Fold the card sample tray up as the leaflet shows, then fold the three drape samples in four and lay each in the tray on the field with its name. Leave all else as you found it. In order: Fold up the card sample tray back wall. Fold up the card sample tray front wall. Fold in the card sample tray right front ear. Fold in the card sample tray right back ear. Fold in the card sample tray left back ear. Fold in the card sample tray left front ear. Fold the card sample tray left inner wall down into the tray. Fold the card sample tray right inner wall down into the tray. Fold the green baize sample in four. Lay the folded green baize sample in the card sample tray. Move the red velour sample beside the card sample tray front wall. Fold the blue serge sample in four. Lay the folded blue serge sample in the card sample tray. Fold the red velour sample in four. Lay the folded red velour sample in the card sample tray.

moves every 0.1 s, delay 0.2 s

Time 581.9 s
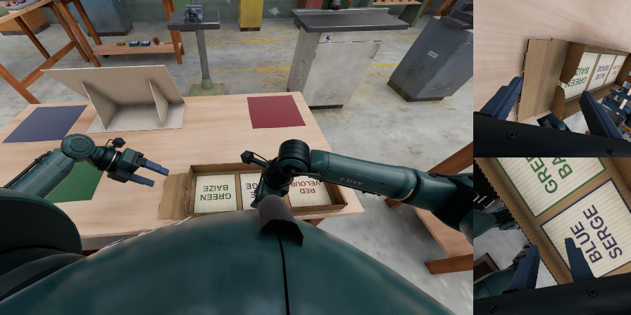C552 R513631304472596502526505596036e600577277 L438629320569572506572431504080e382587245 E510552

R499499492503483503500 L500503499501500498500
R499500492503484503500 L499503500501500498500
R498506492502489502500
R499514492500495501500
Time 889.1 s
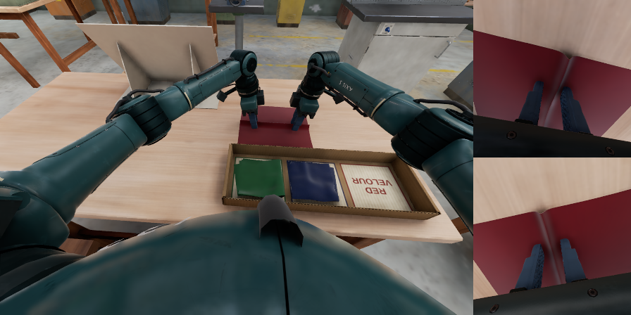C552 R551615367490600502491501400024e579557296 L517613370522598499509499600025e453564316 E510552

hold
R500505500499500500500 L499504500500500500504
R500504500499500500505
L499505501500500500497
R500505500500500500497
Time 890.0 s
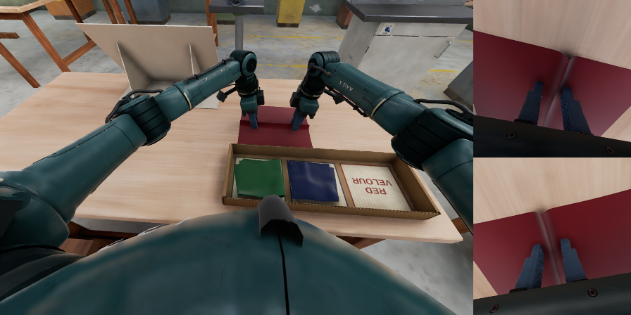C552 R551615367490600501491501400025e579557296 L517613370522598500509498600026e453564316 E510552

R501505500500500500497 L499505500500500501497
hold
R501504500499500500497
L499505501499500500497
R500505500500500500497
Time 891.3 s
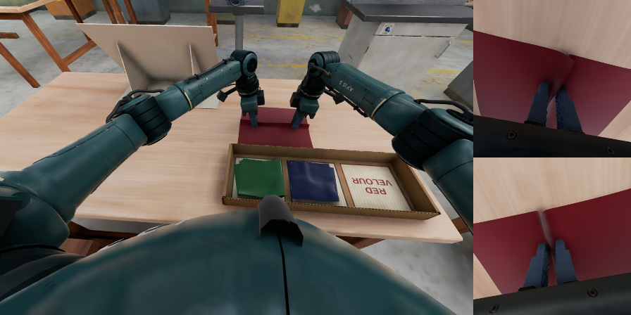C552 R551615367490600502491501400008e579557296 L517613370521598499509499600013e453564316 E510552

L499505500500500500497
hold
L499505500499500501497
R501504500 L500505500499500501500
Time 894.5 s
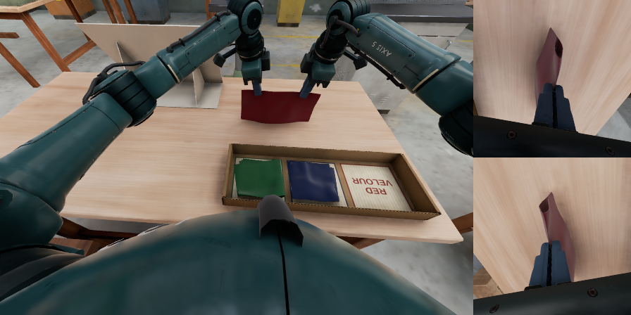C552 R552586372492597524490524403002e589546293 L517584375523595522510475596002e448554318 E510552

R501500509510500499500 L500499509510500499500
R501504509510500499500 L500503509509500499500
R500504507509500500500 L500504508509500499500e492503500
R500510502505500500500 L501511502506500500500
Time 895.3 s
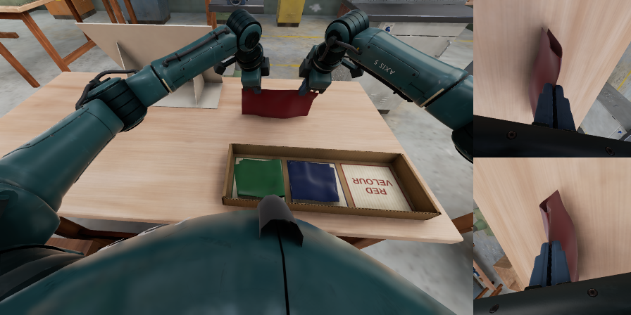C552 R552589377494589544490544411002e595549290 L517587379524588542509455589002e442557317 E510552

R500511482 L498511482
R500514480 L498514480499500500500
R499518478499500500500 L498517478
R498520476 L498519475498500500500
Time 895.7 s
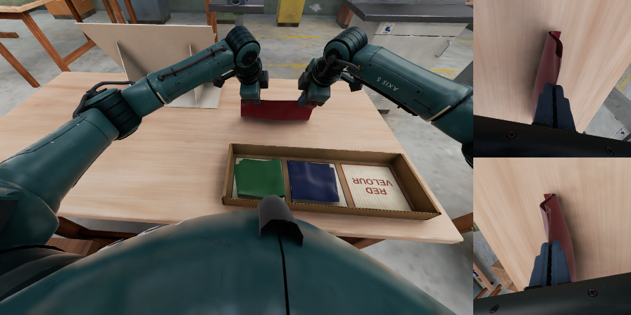C552 R552593370494589545490544411002e600552287 L517592372524588542509455589002e438561316 E510552

R498520476498500500500 L498519475
R499518478 L498517479
R499516482498500500500 L498516482498501500500
R498514484 L498513484
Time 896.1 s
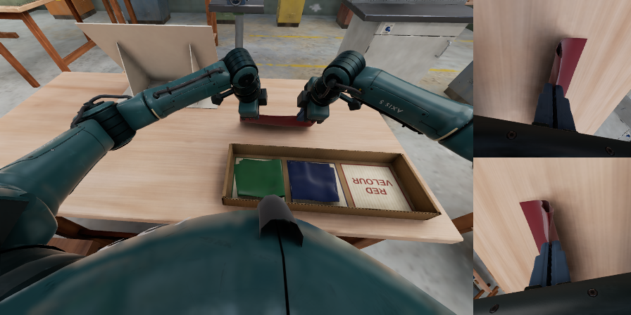C552 R551602360494590543490542410002e605557282 L516600362525588540509457590002e434567314 E510552

R498514484498500500500 L498513484498500500500
R498514483 L498514484
R497514483498500500500 L498514483498500501500
R498513480498500500500 L498512480498500501500
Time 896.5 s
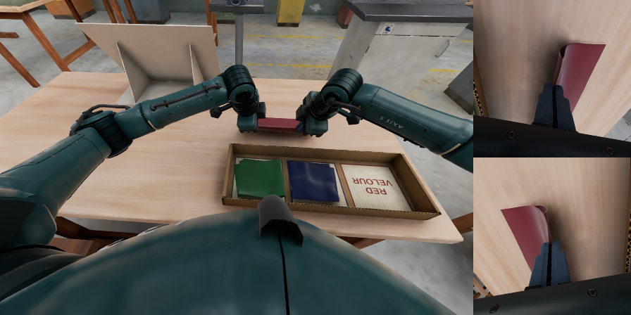C552 R551608353494591541490540409002e608560279 L515606355525589538510459591002e431571312 E510552

R499510479498500500500 L498510479497500500500
R499505486 L499506486
R499502495499500501500 L499502495
hold
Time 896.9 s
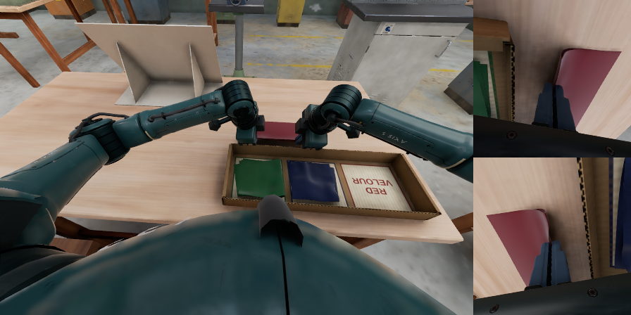C552 R550612344494592539490538408002e610562275 L514610347525590535510462592002e429574310 E510552

L500500500
R500499500500500499519 L500500500501500500519
hold
R500500500501500499500 L500500499
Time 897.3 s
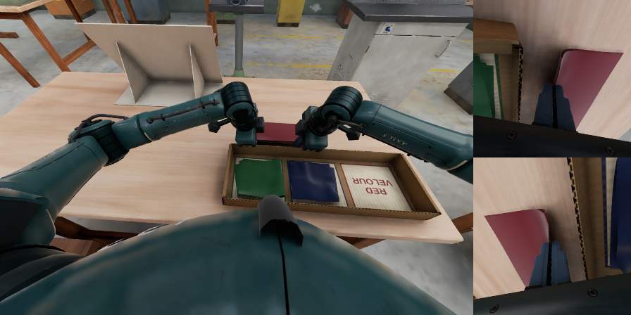C552 R550613344493592538490538408002e611563275 L514610346525590535510462592002e428575310 E510552

R500500500
R500499499500500500500 L501499499500501501500
R500497499498500500500 L501498499498501501500
R500495498496500501500 L501496498496500500500
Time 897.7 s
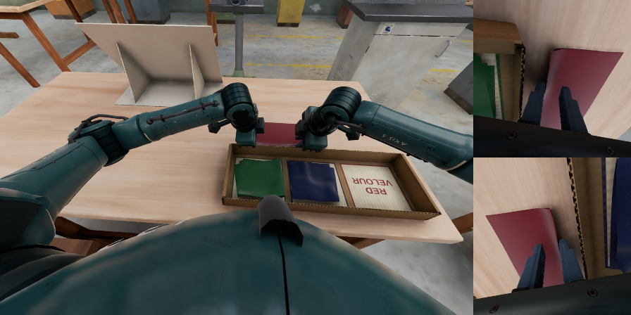C552 R550612344494592539490538408021e611563275 L514610346525590536510461592021e428575309 E510552

R499491497492500501500 L500492497493500500500
R499488496489501501500 L500487496489500501500
R500483496486501501500 L500482496486500502500
R500480496485500501500 L500479497486500502500
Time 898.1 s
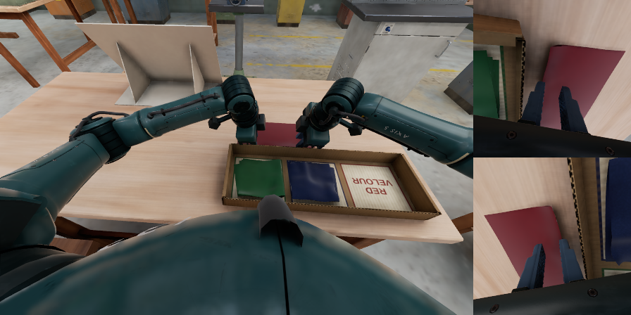C552 R549610343493595531490531405021e610561276 L514608345524593529511468594021e429574310 E510552

R500486498490499501500 L499485498490500501500
Le501493503
Re500496501
R500499500 L500500500
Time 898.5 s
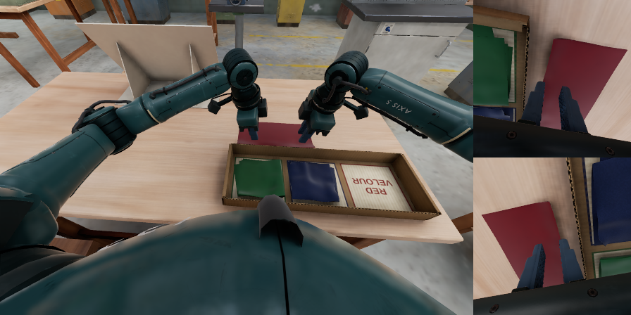C552 R549603341492598515490514402021e606557281 L514601344522597513511485598021e433569313 E510552

hold
hold
R500501500
hold
R500501500
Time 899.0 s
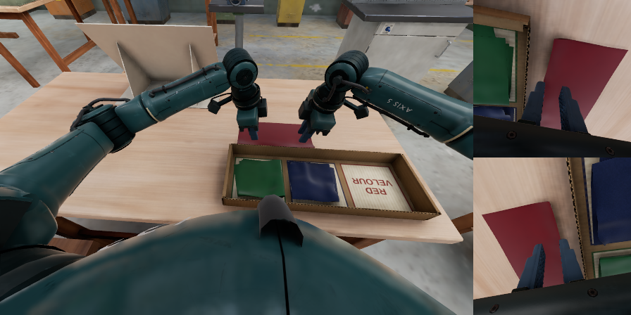C552 R549603341492598516490515402021e607556281 L514601344522597513511485598021e433568313 E510552

R500501500
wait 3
R497499503498494498540 L494496501498499501500
R494498506496488497540 L487492502497499503500
R493496508495485496540 L483490503496499503500
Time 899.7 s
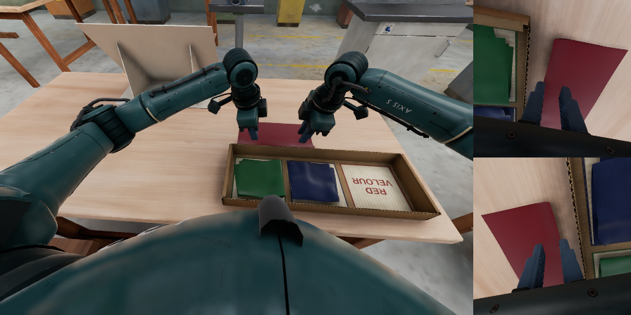C552 R549604342492599515490514402021e606556281 L514601344522597512511485598021e433568313 E510552

R494496508496485496535 L484490503495499503500
R494496507496485496500 L484490503495499504500
R494497508496485496500 L484490503495500504500
R494498508495485496500 L484490503495500504500
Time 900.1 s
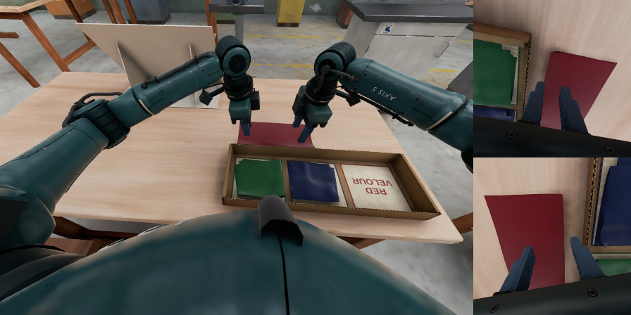C552 R547602345495600507512508401054e601554286 L508597345518598507510491599021e431566314 E510552

R494498508496485496500 L484490503496499503500
R494499507498483497500 L482493502498499502500
R494501505499481499500 L480496501
R494503505500481500500 L478497500e480493497
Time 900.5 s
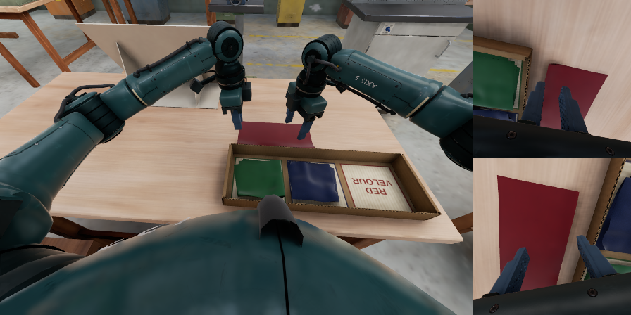C552 R544601348500600501534501406067e593552291 L501593346513599501509498600021e429563314 E510552

R493502505500481500500 L478496500e477487497
R493502505500481500500 L477495500
R493502505500481500500 L477495500
R494502505500481500500 L477496500
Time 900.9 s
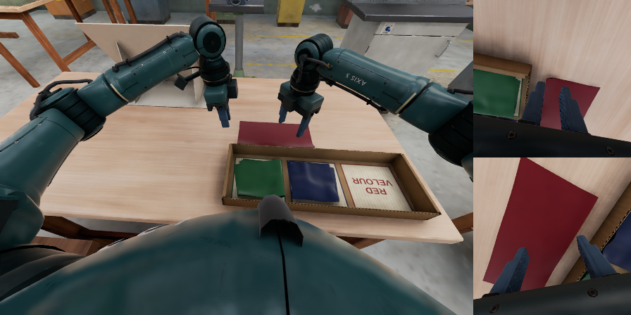C552 R542602350500600500559500419067e589551293 L492591346512599501509498600021e421560313 E510552

R494502505500480500500 L477496500
R493502504501480500500 L477496500
R493503504501481500500 L478497500
R493503504500481500500 L478497500
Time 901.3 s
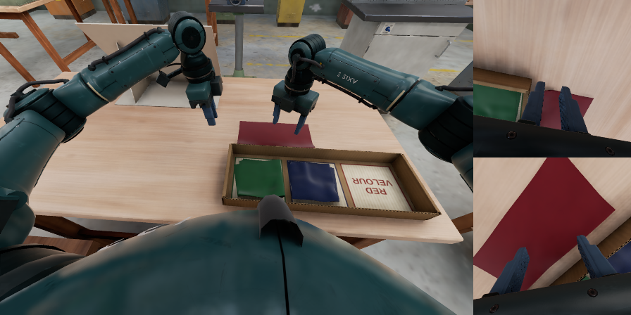C552 R539603352500600500579500439067e586551294 L482590346513599501509498600021e413558310 E510552

R493502504500481500500 L477497500
R493502505500481500500 L477496500
R493502505500480500500 L478495500
R493502505500480500500 L478496500
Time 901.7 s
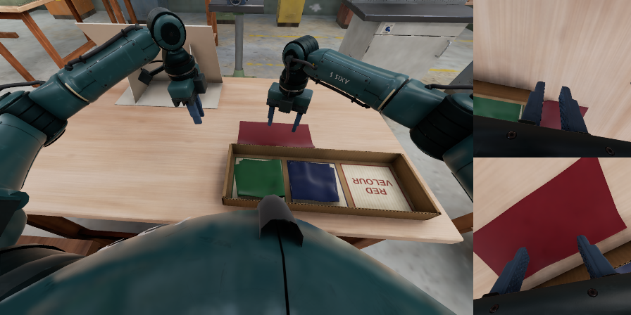C552 R536604354500600500593500463067e582550295 L473588346513599501509498600021e406558307 E510552

R494502504500482500500 L479497500
R495501503500489500500 L486498500
R498501501500496500500
hold
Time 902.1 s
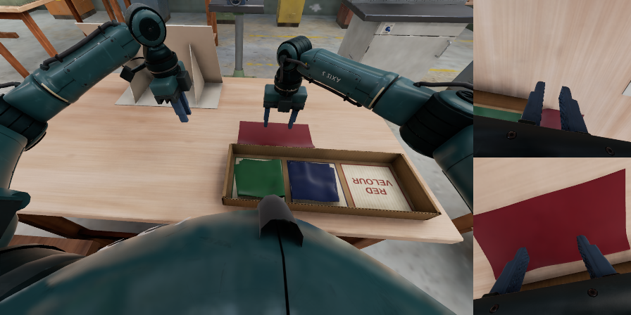C552 R533605356500600500599500490067e579550296 L464587346513599501509498600021e400557303 E510552

hold
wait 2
R500499500
hold
hold
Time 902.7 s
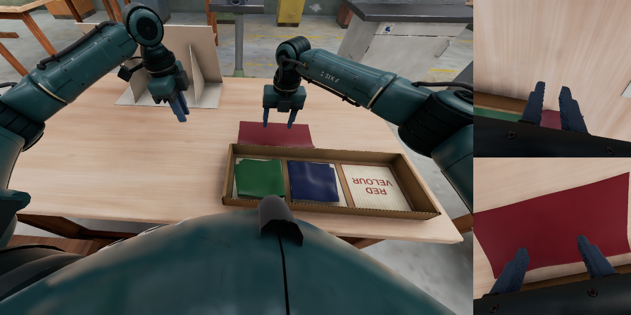C552 R533605356500600500600500491067e578550297 L463587346512599501509498600021e399556303 E510552

hold
R500506499
R500512498
R500516497500500501500
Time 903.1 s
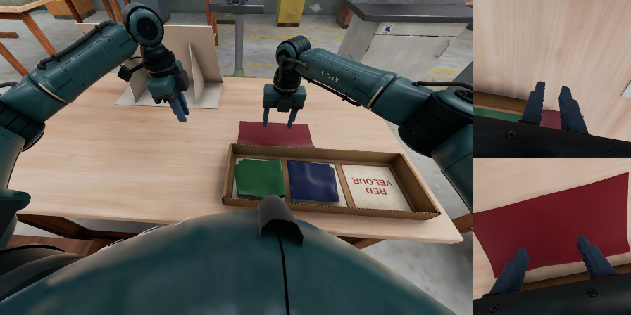C552 R533605356500600500600500491067e578550297 L463587346512599501509498600021e399556303 E510552

R500516498
R500516498
R500514498
R499508499
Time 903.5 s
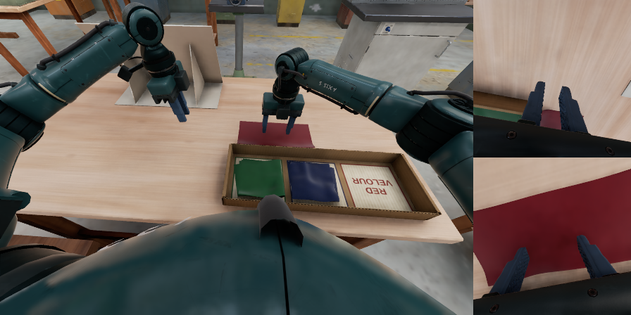C552 R533611355499600500600501491067e579553296 L463587346512599501509498600021e399556303 E510552

hold
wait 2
R501501500
R500503500
R500504500
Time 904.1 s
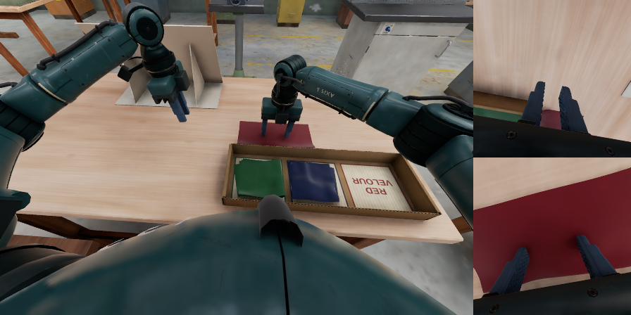C552 R533614355499600500600501491067e579555296 L463587346512599501509498600021e399556303 E510552

R500504500
R500503500
R500504500
R500505500
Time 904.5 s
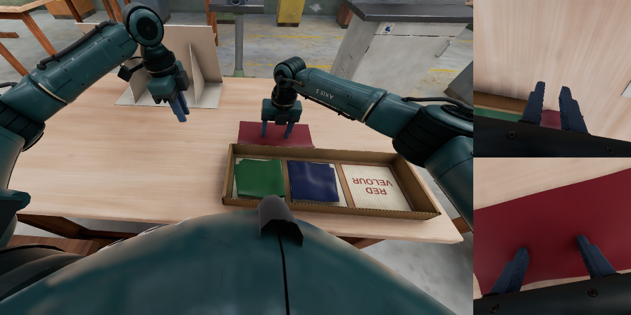C552 R533615355499600500600501491067e579555296 L463587346512599501509498600021e399556303 E510552

hold
R500504500
hold
L500500501
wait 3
R500504500500499500497
hold
R501503500500500500497
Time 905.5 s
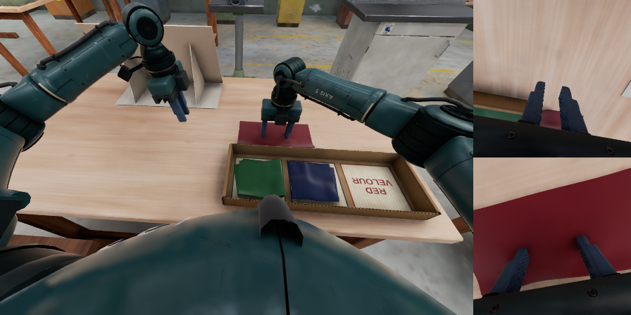C552 R533615355499600500600501491067e579555296 L463586346512599501509498600021e399556303 E510552

hold
R501504500499500500497
hold
R500504499500500500497
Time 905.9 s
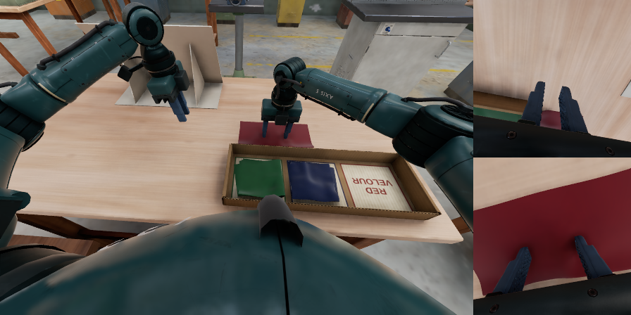C552 R533615355499600501600501491061e579555296 L463586346512599501509498600021e399556303 E510552

hold
R500504499500500500497
hold
R500504500499500500497
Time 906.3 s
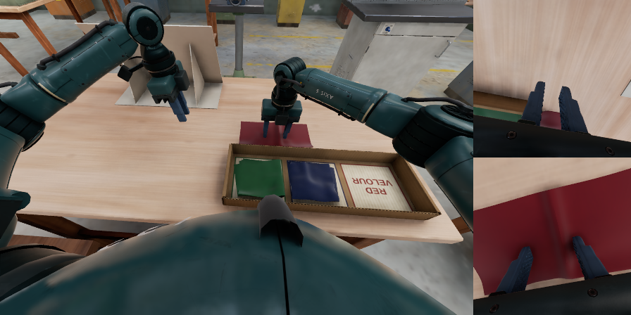C552 R533615355499600501600501491056e579555296 L463586346512599501509498600021e399556303 E510552

hold
R500504500500500500497
hold
R501504499500500500497
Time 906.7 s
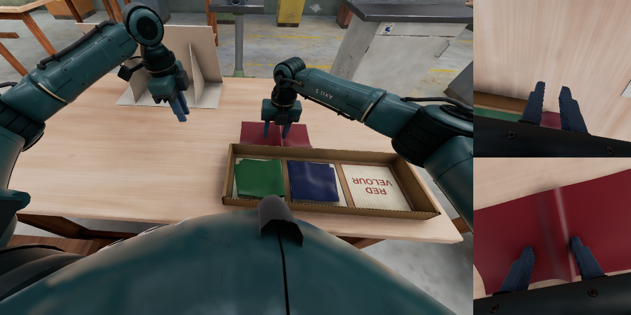C552 R533615355499600500600501491051e578555296 L463586346512599501509498600021e399556303 E510552

hold
R500504500499500500497
hold
R500504500500500500497
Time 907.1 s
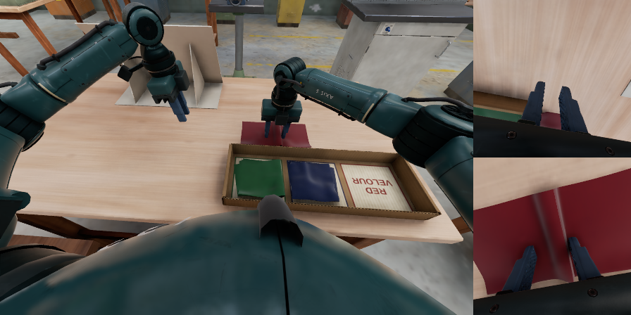C552 R533615355499600501600501492045e579555296 L463586346512599501509498600021e399556303 E510552

hold
R501504499500500500497
hold
R500504500499500500497
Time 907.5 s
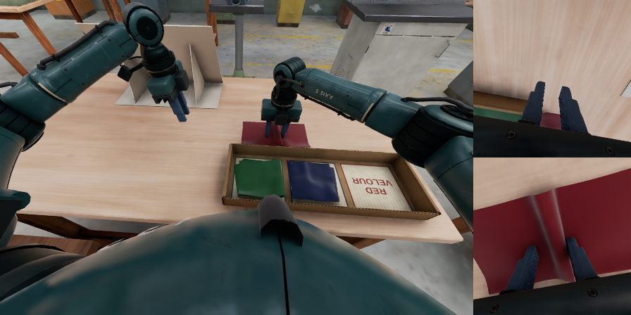C552 R532615355499600501600501492040e579555296 L463586346512599501509498600021e399556303 E510552

hold
hold
hold
hold
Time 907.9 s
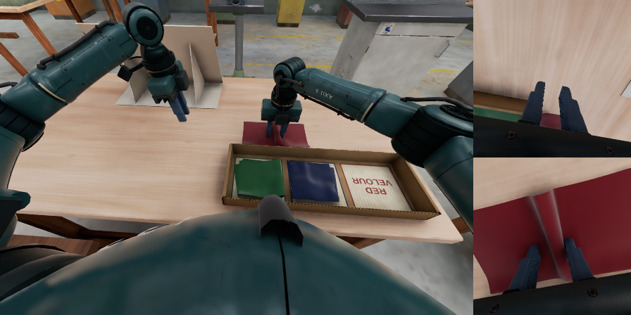C552 R533615355499600500600501492035e578555296 L463586346512599501509498600021e399556303 E510552

hold
R501504499500501500504
hold
R500504500
R500504500500500500497
hold
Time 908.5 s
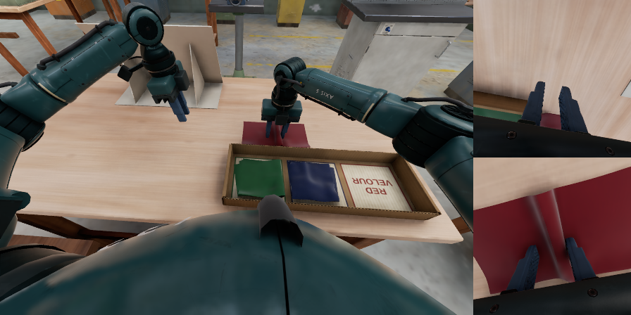C552 R533615355499600500600501491038e579555296 L463586346512599501509498600021e399556303 E510552

hold
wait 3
R500504500499500500497
hold
hold
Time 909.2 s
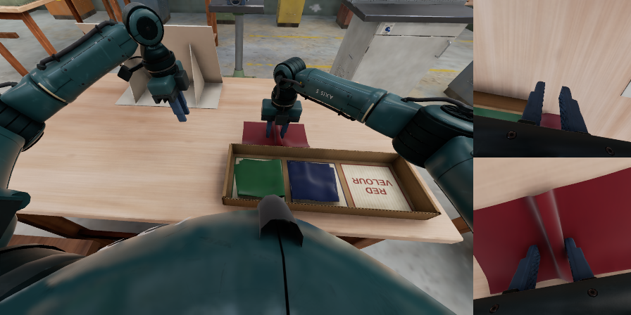C552 R533615355499600501600501491036e579555296 L463586346512599501509498600021e399556303 E510552

R501504499500500500497
hold
R500503499500500500497
R500504500
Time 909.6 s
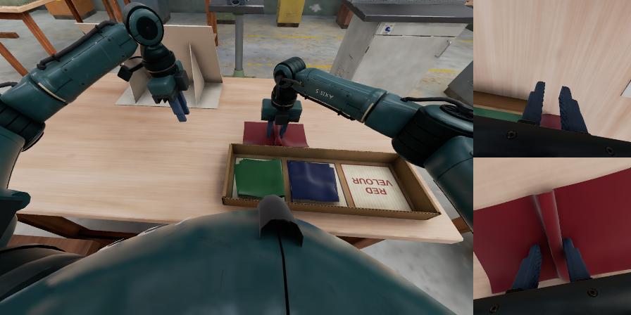C552 R533615355499600500600501491031e579555296 L463586346512599501509498600021e399556303 E510552

R500504500500500500497
hold
R501504499499500500497
hold
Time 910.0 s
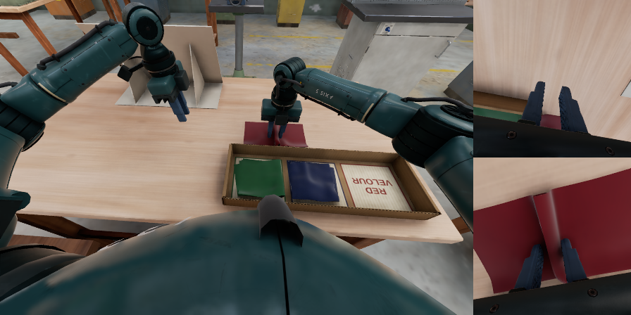C552 R533615355499600501600501491026e579555296 L463586346512599501509498600021e399556303 E510552

hold
hold
R500503500
hold
R500504499500500500500
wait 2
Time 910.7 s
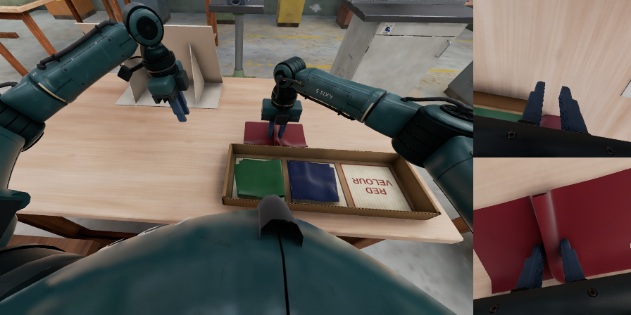C552 R533615355499600500600501491023e578555296 L463586346512599501509498600021e399556303 E510552

R500504500499500500533
hold
R500503499500500500500
hold
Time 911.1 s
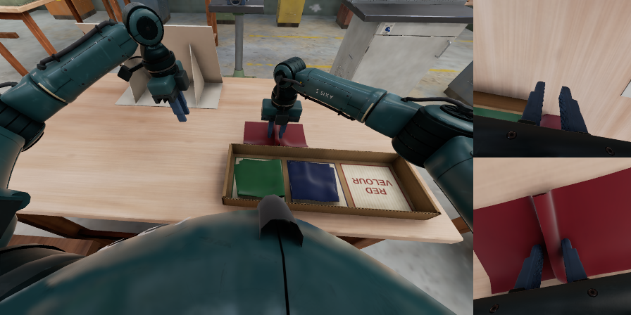C552 R533615355499600500600501491031e579555296 L463586346512599501509498600021e399556303 E510552

hold
hold
hold
hold
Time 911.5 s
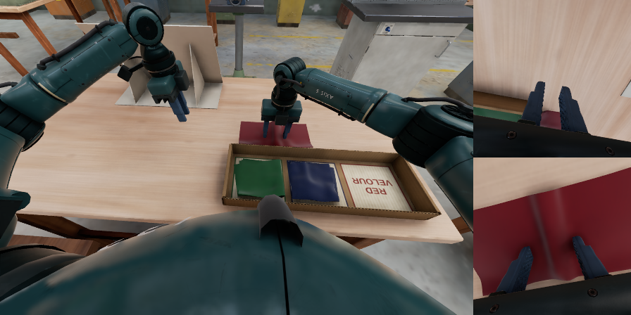C552 R533615355499600501600501491056e579555296 L463586346512599501509498600021e399556303 E510552

hold
R500504500
hold
R501503500
hold
hold
R500500500
R500499500
R500497500
R500494500
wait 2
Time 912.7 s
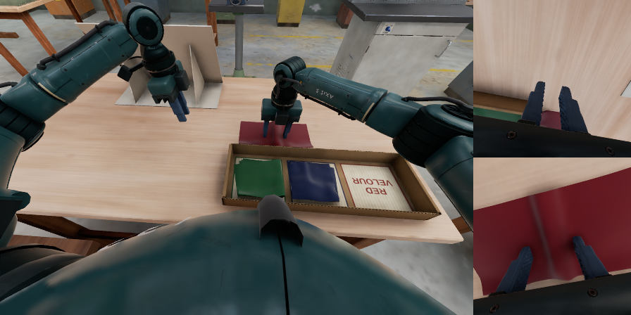C552 R533615355499600500600501491056e579555296 L463586346512599501509498600021e399556303 E510552

hold
R500500499500500500484
R500500497
R500500496
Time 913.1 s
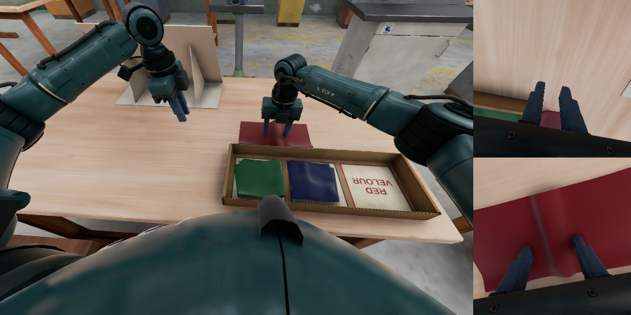C552 R533614355499600500600501491056e579554296 L463586346512599501509498600021e399556303 E510552

R499501497
R498503498
R498504499
R499503500
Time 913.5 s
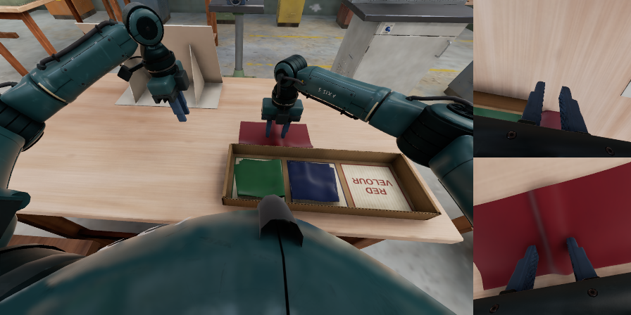C552 R532614354499600500600501491040e580555295 L463586346512599501509498600021e399556303 E510552

hold
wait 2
R500501500
R500502500
R500504500
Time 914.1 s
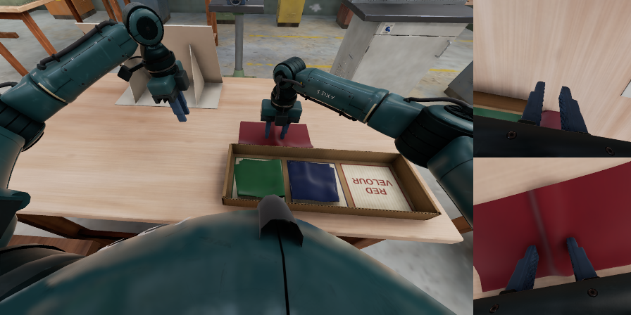C552 R532615354499600500600501491040e580555295 L463586346512599501509498600021e399556303 E510552

R500504500
R500505500
hold
hold
R500504500
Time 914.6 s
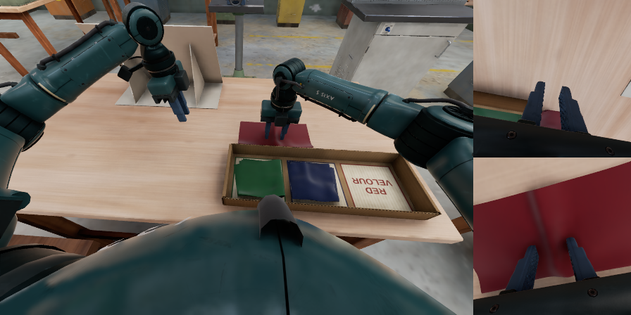C552 R532615354499600500600501491040e579556296 L463586346512599501509498600021e399556303 E510552

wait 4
R500504500500500500497
hold
R501504499500500500497
hold
R501504500499500500497
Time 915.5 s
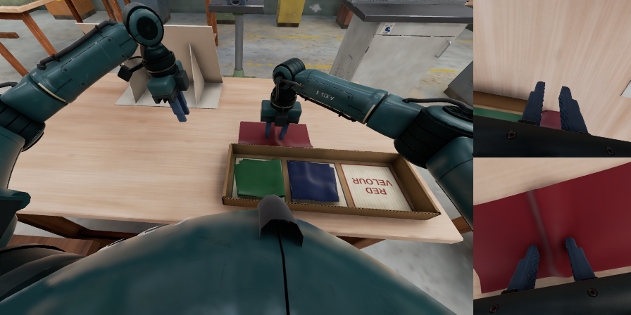C552 R532615354499600501600501491037e579556296 L463586346512599501509498600021e399556303 E510552

hold
R500504500500500500497
R500504500500500500500
R500504499500500500497
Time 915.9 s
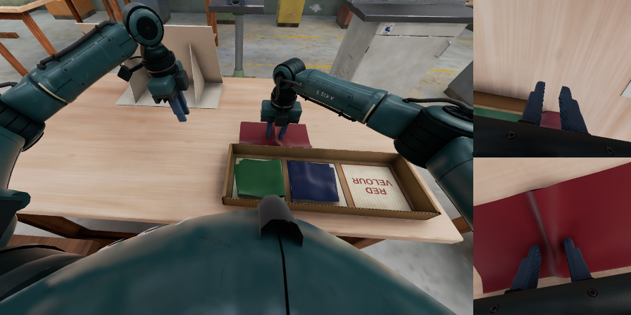C552 R532615354499600500600501491032e579556296 L463586346512599501509498600021e399556303 E510552

hold
R500504500499500500497
hold
R500504500500500500497
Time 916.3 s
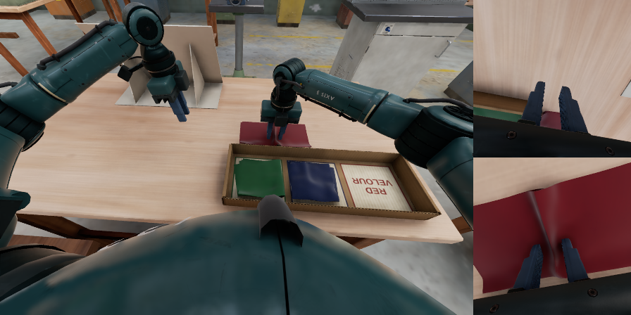C552 R532615354499600501600501491028e580556295 L463586346512599501509498600021e399556303 E510552

hold
R501504499500500500497
hold
hold
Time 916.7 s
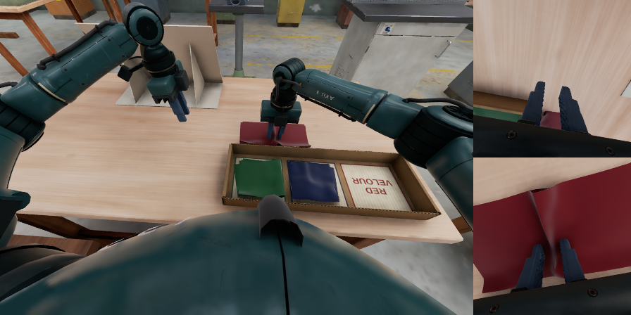C552 R532615354499600500600501491023e579556296 L463586346512599501509498600021e399556303 E510552

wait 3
R501504500499500500503
hold
hold
R500504499500500500497
